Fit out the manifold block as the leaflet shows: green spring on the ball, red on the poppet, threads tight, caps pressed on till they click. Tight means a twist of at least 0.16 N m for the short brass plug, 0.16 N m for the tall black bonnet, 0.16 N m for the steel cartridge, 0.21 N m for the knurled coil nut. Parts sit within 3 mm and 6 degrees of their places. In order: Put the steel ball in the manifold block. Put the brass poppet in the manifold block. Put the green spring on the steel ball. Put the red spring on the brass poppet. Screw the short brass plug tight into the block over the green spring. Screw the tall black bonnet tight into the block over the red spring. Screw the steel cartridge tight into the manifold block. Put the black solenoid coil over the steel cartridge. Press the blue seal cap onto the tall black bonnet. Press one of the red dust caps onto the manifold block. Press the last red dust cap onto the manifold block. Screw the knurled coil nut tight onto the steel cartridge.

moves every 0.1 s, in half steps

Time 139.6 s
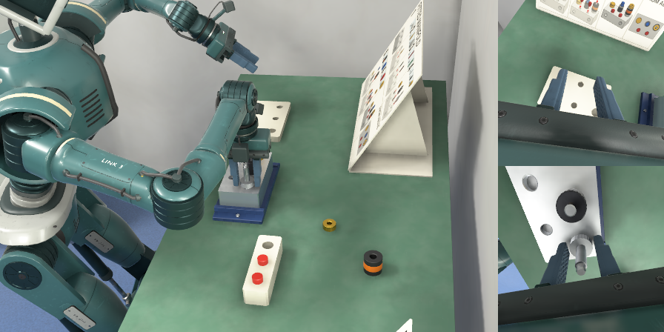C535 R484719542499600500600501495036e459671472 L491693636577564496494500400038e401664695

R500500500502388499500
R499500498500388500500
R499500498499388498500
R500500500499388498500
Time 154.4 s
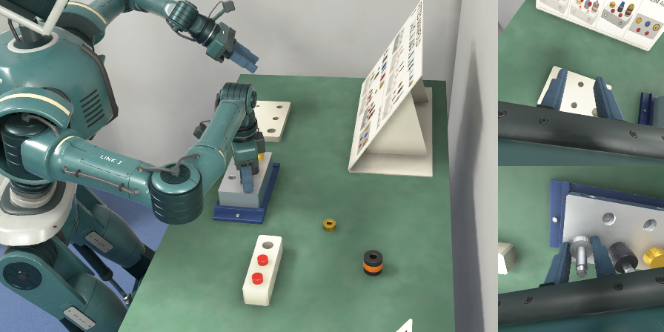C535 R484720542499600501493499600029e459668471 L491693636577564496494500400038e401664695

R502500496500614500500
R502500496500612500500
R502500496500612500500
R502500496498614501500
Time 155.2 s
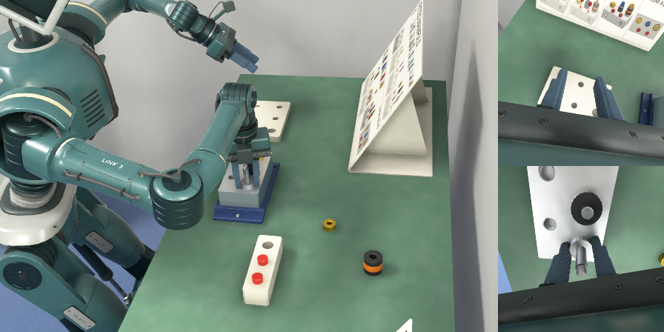C535 R484720543500600501600500500029e458672471 L491693636577564496494500400038e401664695

R498500494500614503500
R498500494500614503500
R498500494500612503500
R498500494500614503500
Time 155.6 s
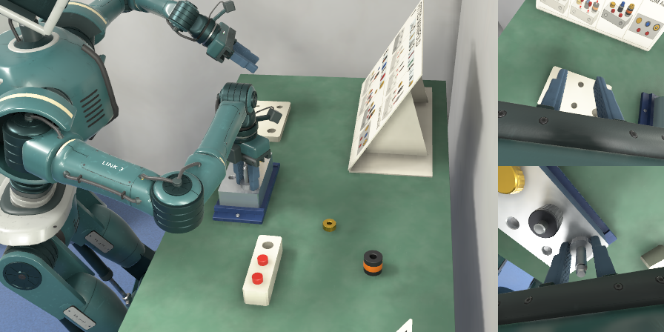C535 R484720543500600501568501426029e458674472 L491693636577564496494500400038e401664695

R496500495500614503500
R496500495500614503500
R496500495500612503500e499502498
R498500497500612503500
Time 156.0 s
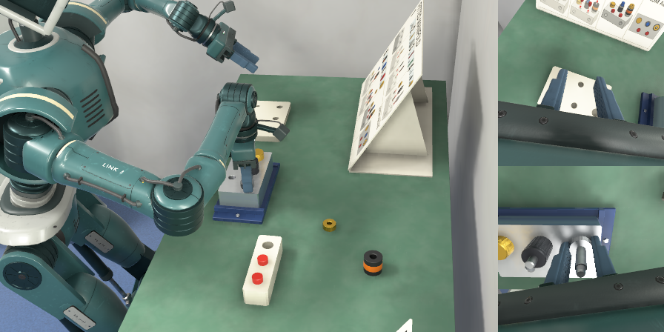C535 R484720542500600501492501400029e458675472 L491693636577564496494500400038e401664695

R498500497501612502500
R496500498501614502500
R496500498501614502500
R497500500501612502500
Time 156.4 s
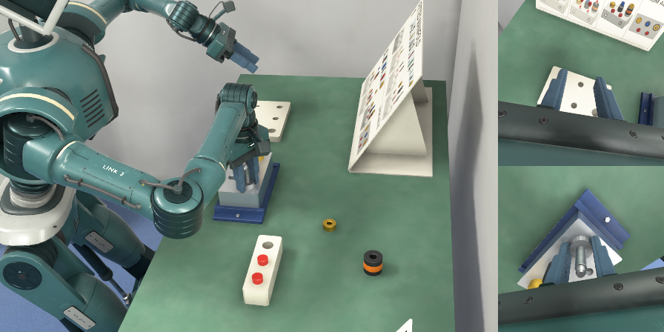C535 R484720542500600501422501438030e458677472 L491693636577564496494500400038e401664695

R499500498501600502500
R499500498500584500500
R500500497500570500500
R499500498500554500500
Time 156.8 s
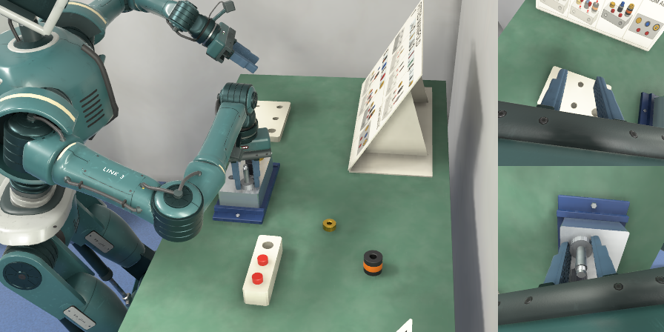C535 R484720542499600501400499495030e457679473 L491693636577564496494500400038e401664695

R500500500500532500500
hold
R500500500
hold
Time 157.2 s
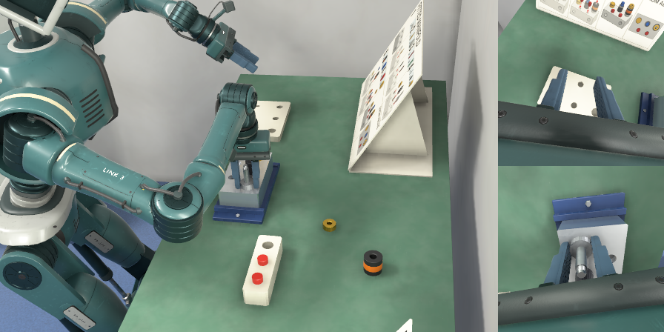C535 R484720542500600501400499508029e457680473 L491693636577564496494500400038e401664695

R500500500500502500515
R500500500500502500510
hold
hold
hold
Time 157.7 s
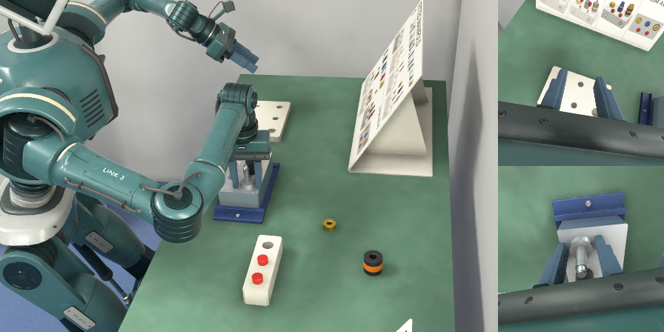C535 R484720542500600500400499509039e457680473 L491693636577564496494500400038e401664695

hold
R500500500500484500500
R500498500500462500500
R500498500500434500500
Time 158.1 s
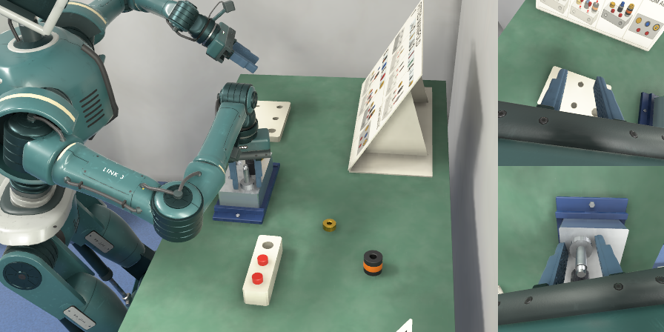C535 R484720542499600501401499490039e457679473 L491693636577564496494500400038e401664695

R500498500500408500500
R500496500500398500500
R500494500500394500500
R500496500500394500500
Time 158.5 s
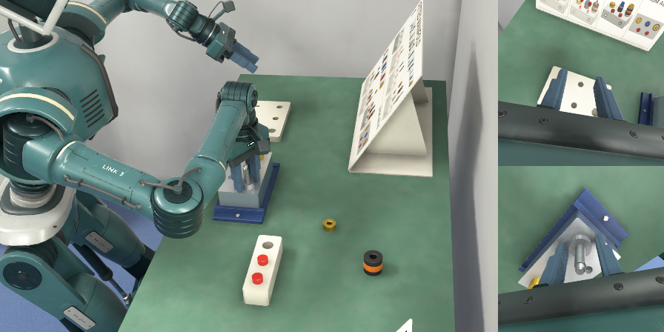C535 R484719542499600500435500424039e458677473 L491693636577564496494500400038e401664695

R500496500502394499500
R500496500502394499500
R500498500499400498500
R500498500499438498500
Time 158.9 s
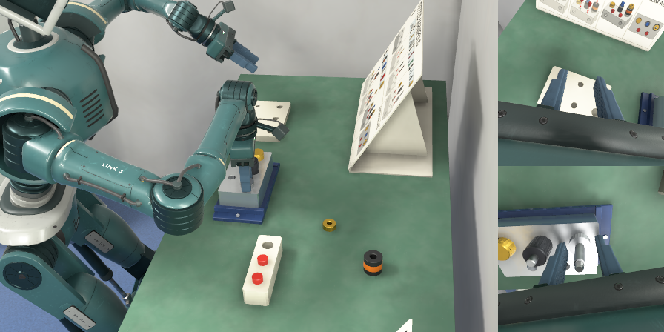C535 R484719542499600500502500400039e458675472 L491693636577564496494500400038e401664695

R500498500500478500500
hold
R500500500500500500500
R500496500
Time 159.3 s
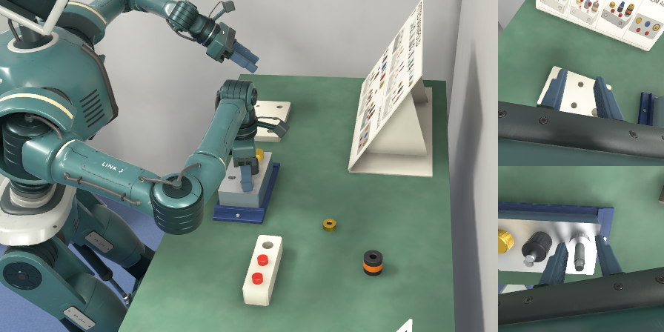C535 R484719542499600500506500400039e458674472 L491693636577564496494500400038e401664695

R500474500
R500448500e507466502
R500434500e508444501
R503432495500500500511e505444496
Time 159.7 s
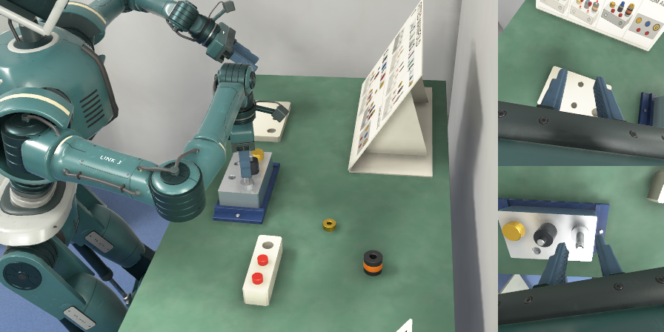C535 R484709542500600500506500400039e459668472 L491693636577564496494500400038e401664695

R524444479501500492500
R547462460501500482500
R569492443502502473500
R582518433502502468500
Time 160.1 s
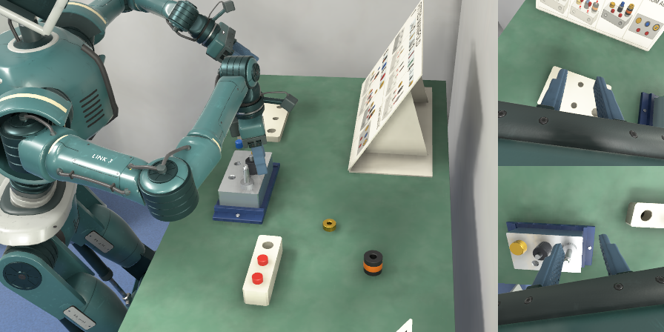C535 R495702532515599501506500400050e457662466 L491693636577564496494500400038e401664695

R585532427502500468500
R585532427501500466500
R587530429503500465500
R587530429503500465500
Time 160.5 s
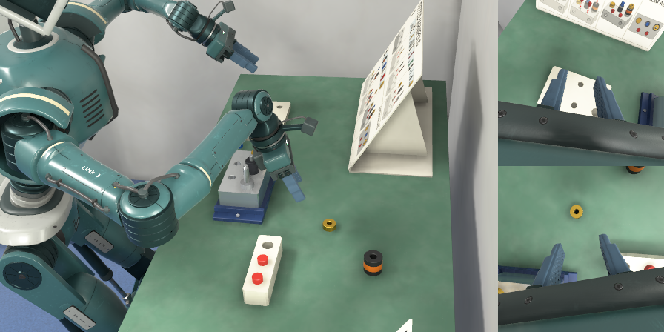C535 R514708517539592503506500400050e449666456 L491693636577564496494500400038e401664695

R587528426501500466500
R585528427501500466500
R585528427503500465500
R585528427503502465500e478518482
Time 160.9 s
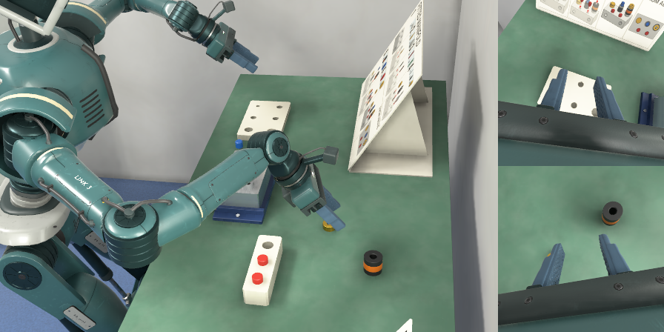C535 R532714500560580503505500400050e443671450 L491693636577564496494500400038e401664695

R584526429503502465500e482518486
R580528434504500466500e487522493
R558532451501500476500
R532532472500500484500
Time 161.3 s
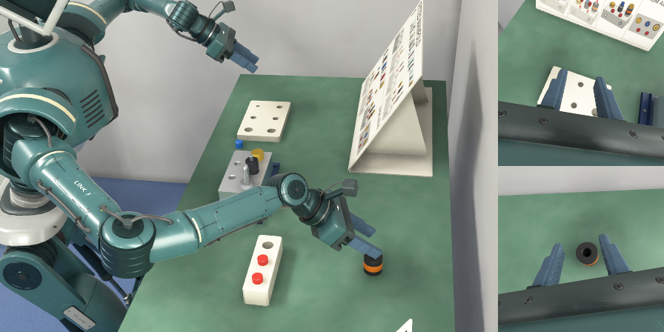C535 R546721488575566503504500400050e440675448 L491693636577564496494500400038e401664695

R513520490
hold
hold
hold
hold
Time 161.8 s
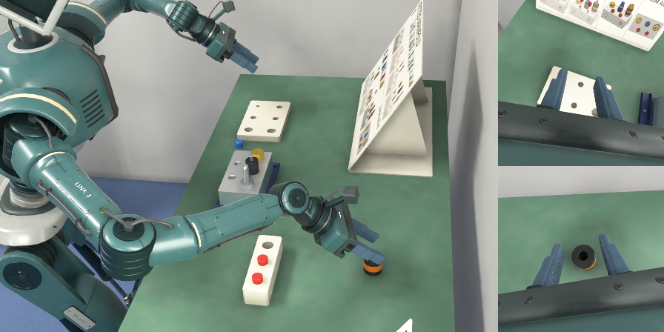C535 R547722487576565503504500400050e440676448 L491693636577564496494500400038e401664695

R498512501
R495522504
R497526502
R500526503
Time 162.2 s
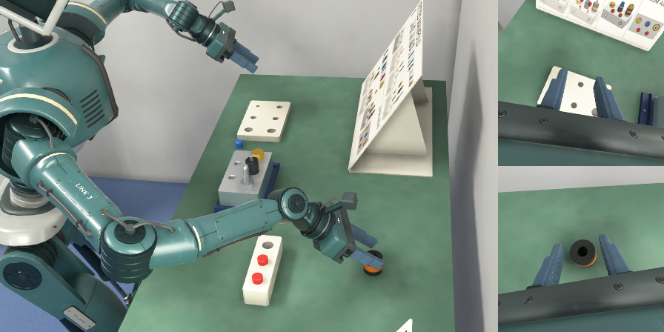C535 R546727487576565503504500400050e440678449 L491693636577564496494500400038e401664695

R500526500
R500522500
R500512500
hold
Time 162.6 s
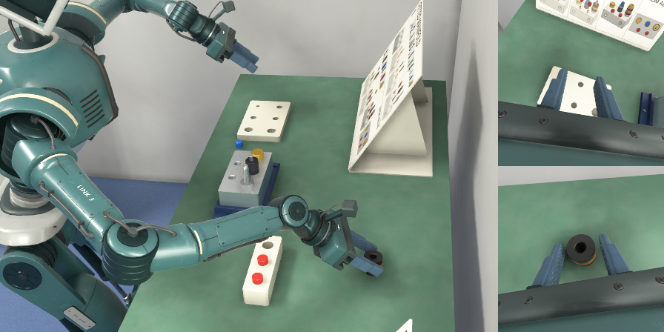C535 R546730488576565503504500400050e440680450 L491693636577564496494500400038e401664695

hold
R500500500500500500474
hold
hold
hold
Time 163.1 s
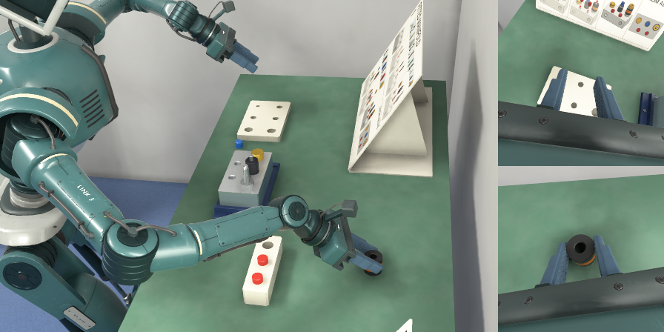C535 R546730487576565503504500400036e440680450 L491693636577564496494500400038e401664695

hold
hold
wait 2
R489476509500496500500
R476454521500492500500
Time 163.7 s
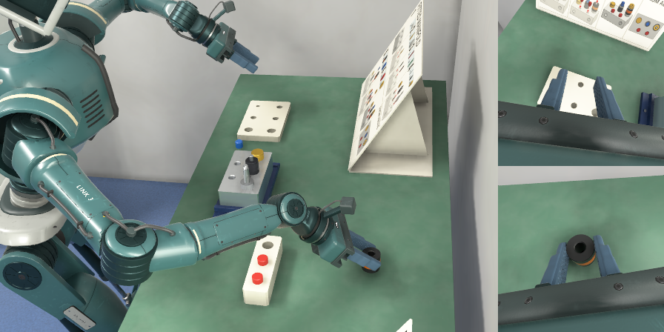C535 R545727489576565505506500400035e440679449 L491693636577564496494500400038e401664695

R454444542500486500500
R433452561500480500500
R425454570500476500500e474476474
R423456571500476500500e477478477
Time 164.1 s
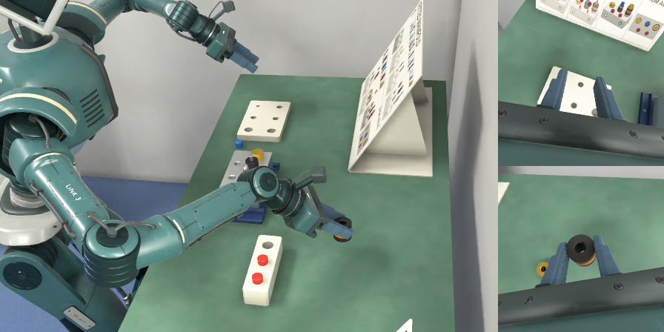C535 R531717502575565516521500402035e435675444 L491693636577564496494500400038e401664695

R422456572500476500500e481484482
R422456572500476500500e487482487
R422456572500476500500
R422456572501476502500
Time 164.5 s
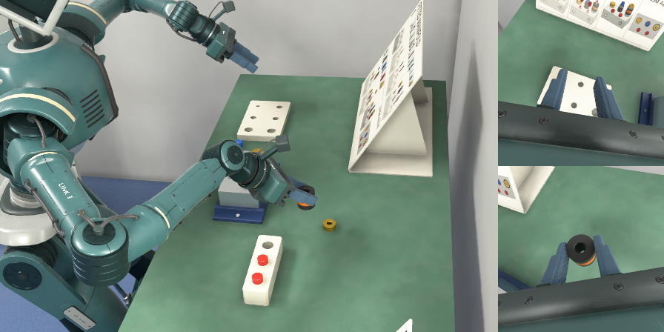C535 R515708517571565528538500407035e432671441 L491693636577564496494500400038e401664695

R423456571501476502500
R423456571500476500500
R421456571500476500500
R421458571500474500500
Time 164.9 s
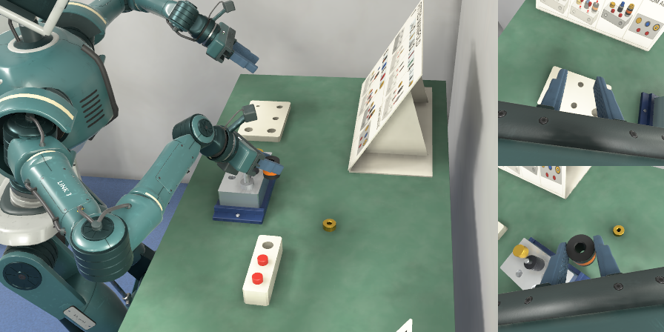C535 R498698532564565540553500415035e433669441 L491693636577564496494500400038e401664695

R422466569500476500500e521490514
R432480562502478499500e521494517
R455508540501486502500e513504510
R479532519501492502500e502512503
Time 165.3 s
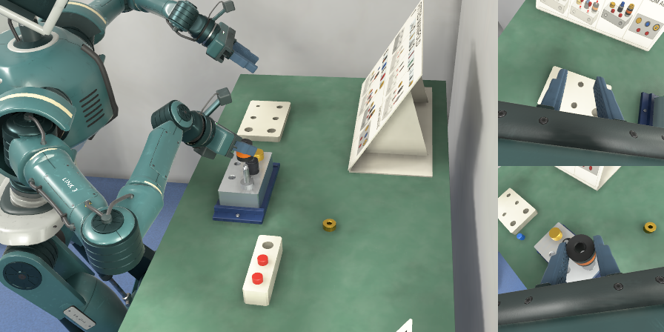C535 R486697543558565549564500423035e436668444 L491693636577564496494500400038e401664695

R494528505
R498510501
hold
hold
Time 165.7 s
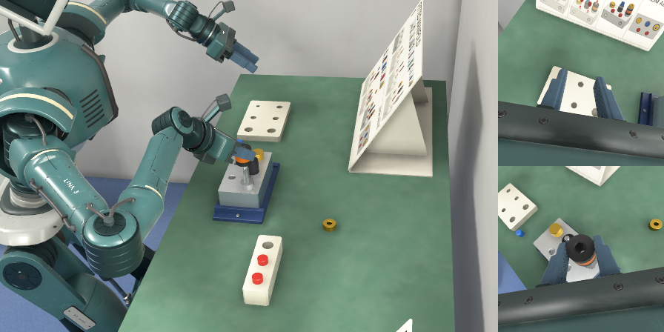C535 R486699544558565549565500424035e436670444 L491693636577564496494500400038e401664695

R503502498
R505506496499502498500
R503512498
R500514500
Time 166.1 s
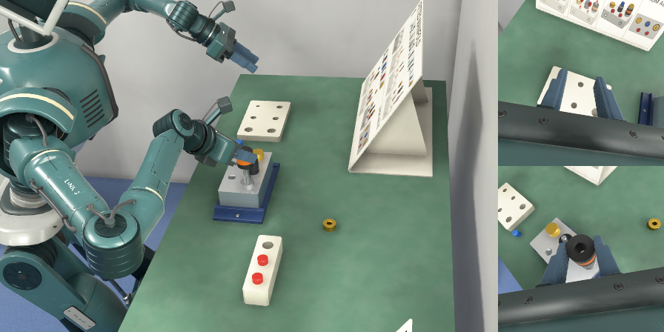C535 R486701543559565548564499423035e436670444 L491693636577564496494500400038e401664695

R498516501
R498520501
R500522500
R500524500
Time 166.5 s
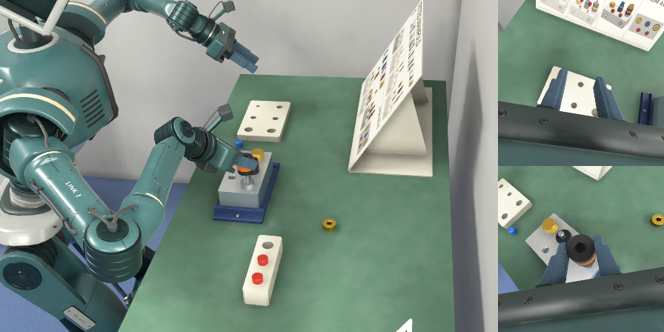C535 R486706543559565548564499423035e436673444 L491693636577564496494500400038e401664695

R500522500502500499500
R500522500
R500522500
R500522500
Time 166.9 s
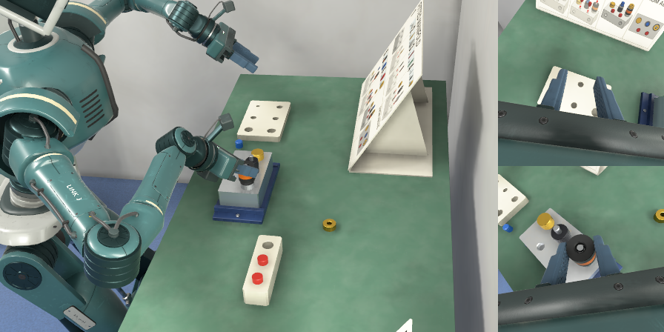C535 R486711543559564549564500423035e435675444 L491693636577564496494500400038e401664695

R500512500
hold
R500500500
hold
R500500500500500500514
R500500500500500500510
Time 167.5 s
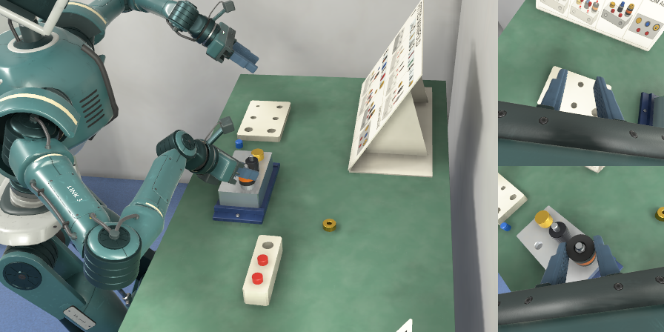C535 R486712543559564549564500423036e435676444 L491693636577564496494500400038e401664695

hold
R500500500
hold
hold
R500474500 L492518481501512502495
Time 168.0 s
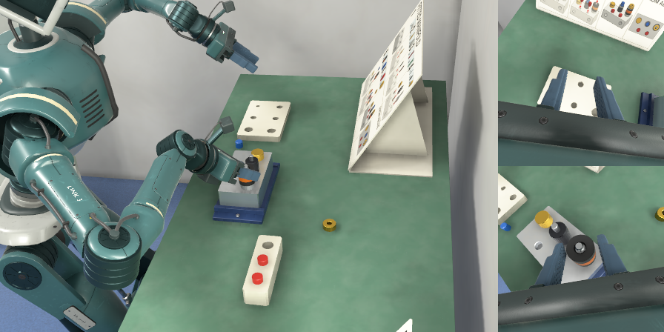C535 R486712543559565549564500423045e435676444 L491694635577564495494500400038e401664695

R500448497 L486536460501524502500
R505438481500506500500e496462488 L482548448501532502500
R512444460500516500500 L480552442501534504500
R519462431500526500500 L478552441501534504500e512504498
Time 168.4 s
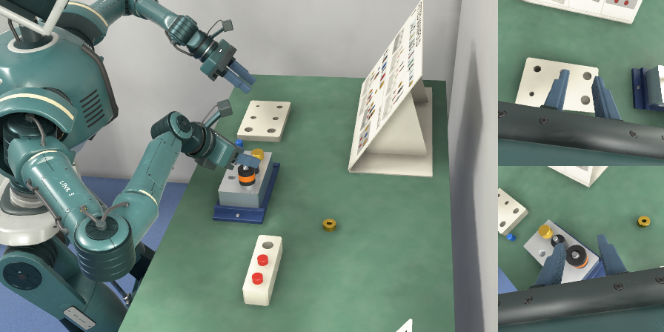C535 R488699538563564544558500418045e433670442 L487704624572566479471501404033e401666695

R525480409500534500500 L477552442501536504500e512504498
R528488396500536500500 L477552442501536502500
R526488398500536500500 L477554442500536503500
R526488398500538500500 L478554443501536504500
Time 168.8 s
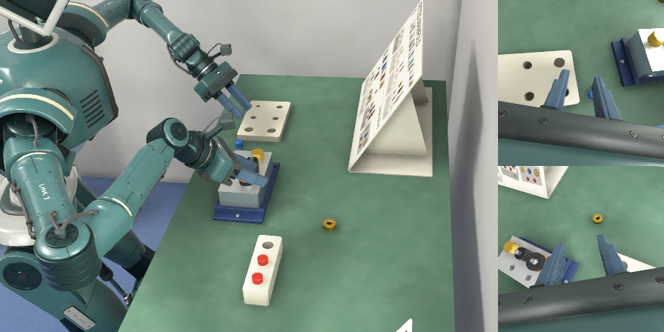C535 R493696515572564526534500406045e422666435 L483716611562568461446501416033e405668694

R526490400500538500500 L478552446501534504500
R521492417500530500500 L482548461501524502500
R514494440498522501500 L490540477501514502500
R506496469498512501500 L494524489
